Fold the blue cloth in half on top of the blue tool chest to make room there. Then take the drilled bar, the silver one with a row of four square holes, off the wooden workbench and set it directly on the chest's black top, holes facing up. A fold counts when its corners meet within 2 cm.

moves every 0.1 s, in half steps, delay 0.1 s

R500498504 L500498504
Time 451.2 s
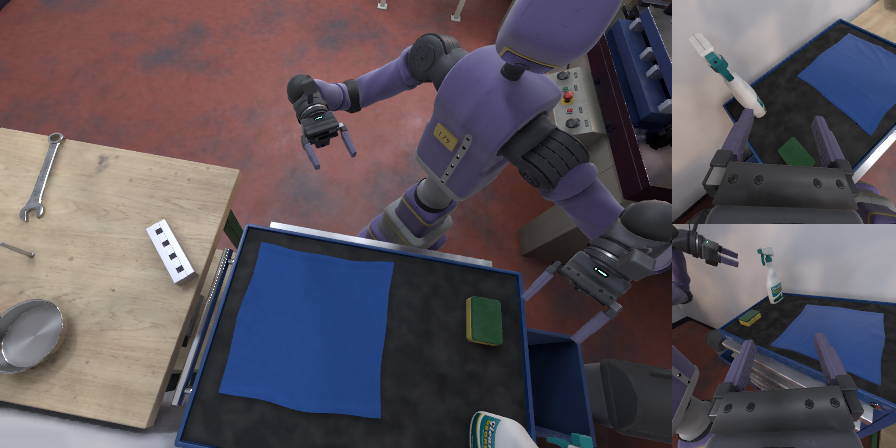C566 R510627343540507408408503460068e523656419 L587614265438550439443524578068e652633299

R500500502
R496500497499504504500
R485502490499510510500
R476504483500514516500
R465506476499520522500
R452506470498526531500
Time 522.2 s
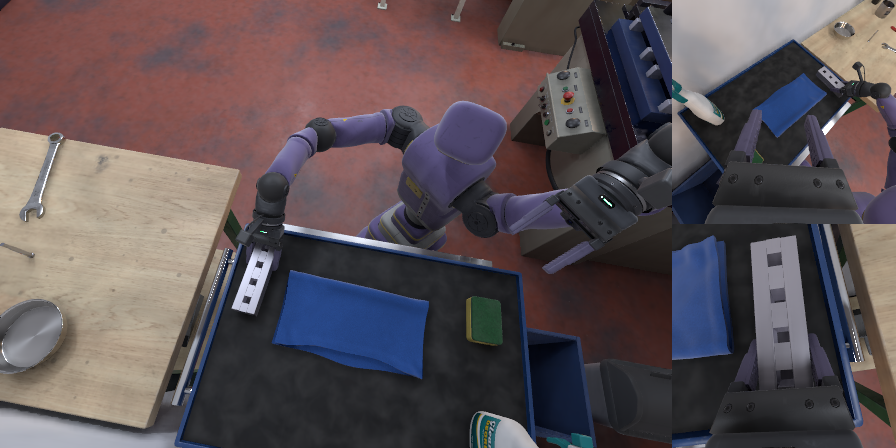C566 R469675303483571432403500524050e502655385 L568590283428554456448500585050e628613314

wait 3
R502494504
R502490504500500500500
R504486501500498500500
R506484499498494500500
R508486497496492500500
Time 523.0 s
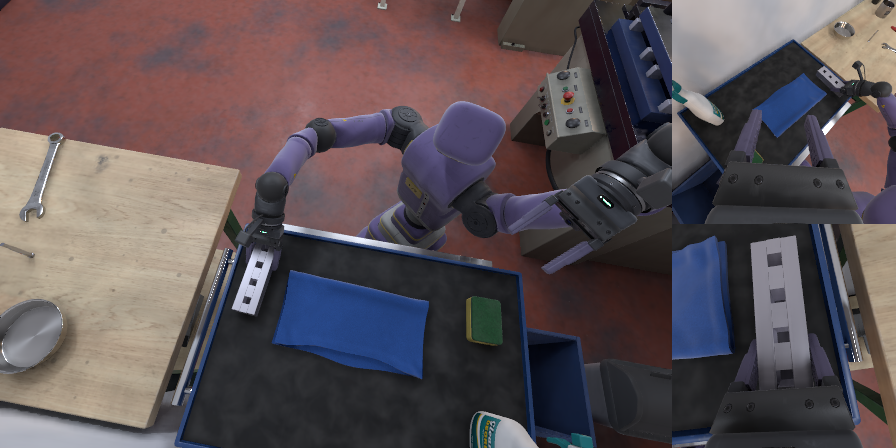C566 R469674303484572432403500523050e502655384 L568590283428554456448500585050e628613314

R507492495496492500500
R504492500
R502492504496498500500
hold
hold
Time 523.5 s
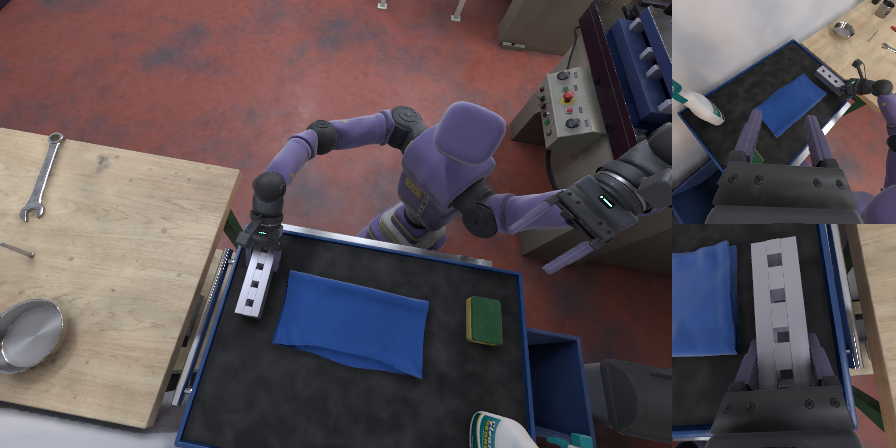C566 R470673301487571431402500518050e503654382 L568590283428554456448500585050e628613315

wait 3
R502494504
hold
R503494506
R503494506
hold
R502496504
R502502504
R502504504
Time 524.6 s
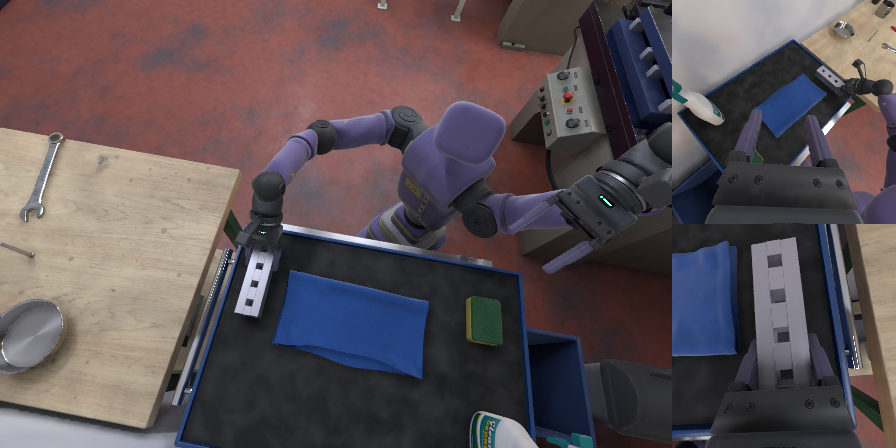C566 R469672302487571431402500518050e503654382 L568590283428554456448500585050e628613315

R502504504
R503504506
R503504506
R503506506
R503508506
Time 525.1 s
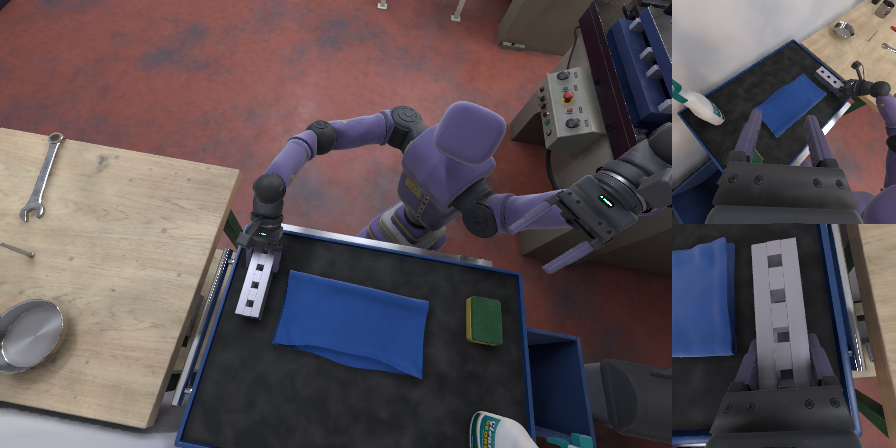C566 R469675301487570429402500518050e502656383 L568590283428554456448500585050e628613315

R502496504498500500500
R502496504500500500500
hold
hold
hold
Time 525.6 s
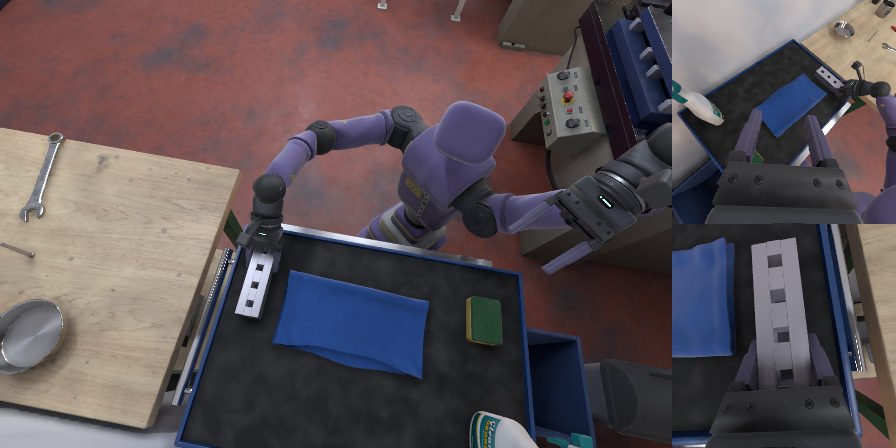C566 R469675301487569429402500518050e502656383 L568590283428554456448500585050e628613314

hold
R505498505502500500500
R504502503504500500518
hold
R502502504
hold
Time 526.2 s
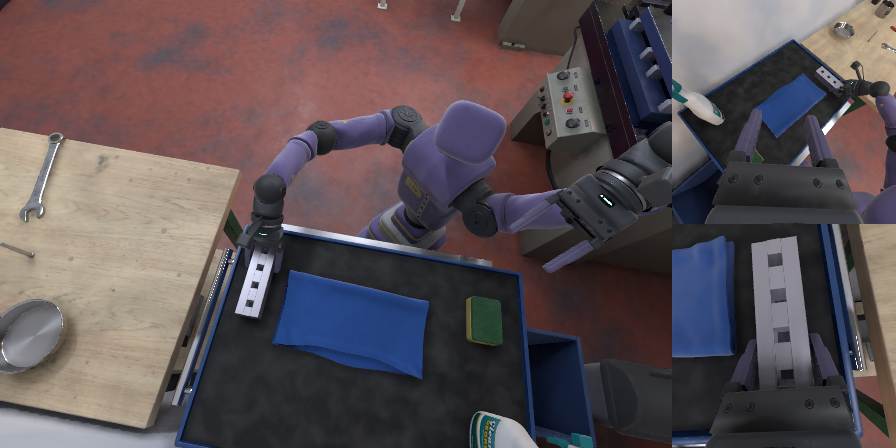C566 R469675301487570430402500518064e502656382 L568590284428554456448500585050e628613314

R503498506
R503492508
R503482512
R506466515
R508454519
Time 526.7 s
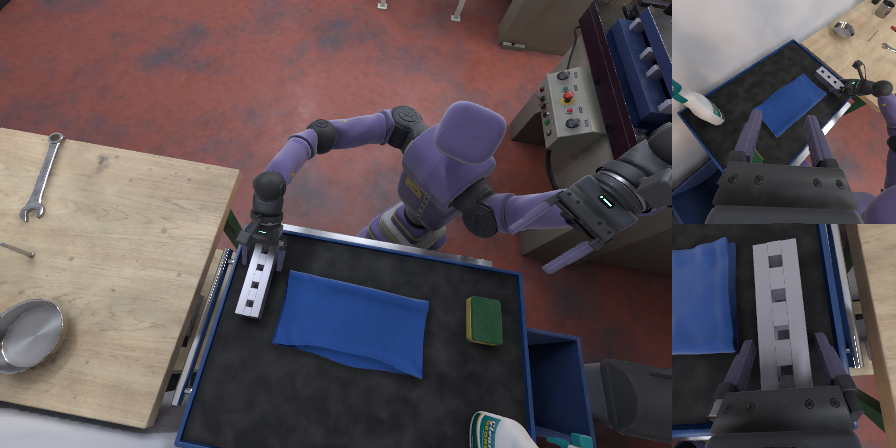C566 R469672303487571431402500518068e502655383 L568590283428554456448500585050e628613314

R509444527
R511436537
R510432549
R511430557
R513430559
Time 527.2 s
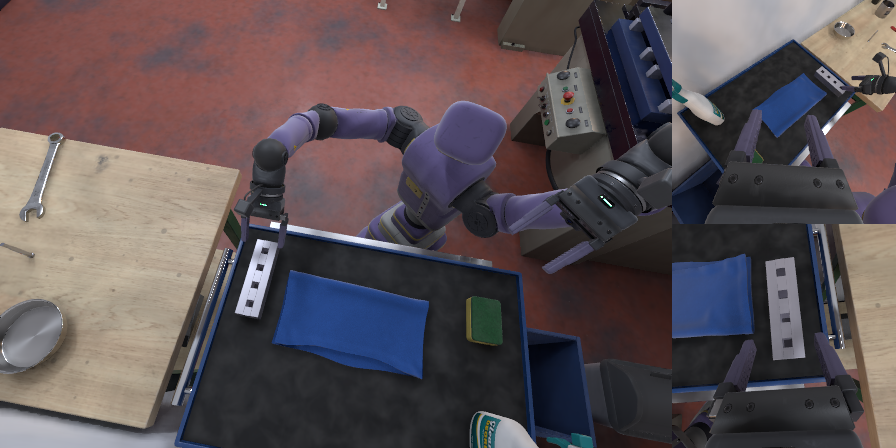C566 R471656312487571431402500518068e502648388 L568590283428554456448500585050e628613314

R513436555
R509450541
R505468526
R504484514
hold
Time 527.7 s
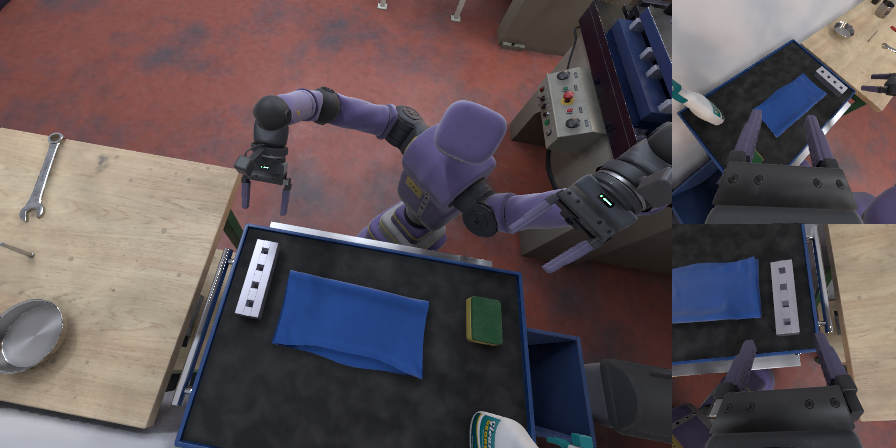C566 R473642323487571430402500518068e504641395 L568590284428554456448500585050e628613314

hold
hold
hold
hold
hold
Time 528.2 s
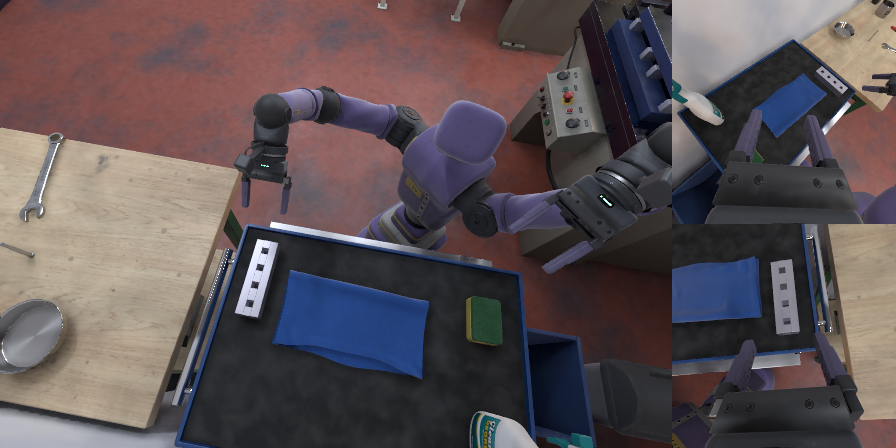C566 R474642323487571431402500518068e504641395 L568590284428554456448500585050e628613314

hold
hold
hold
hold
hold
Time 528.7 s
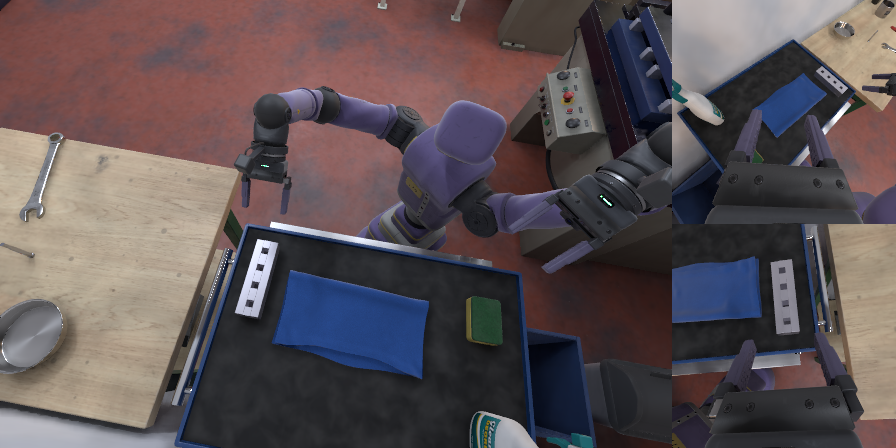C566 R474642323487571431402500518068e504641395 L568590284428554456448500585050e628613314

done
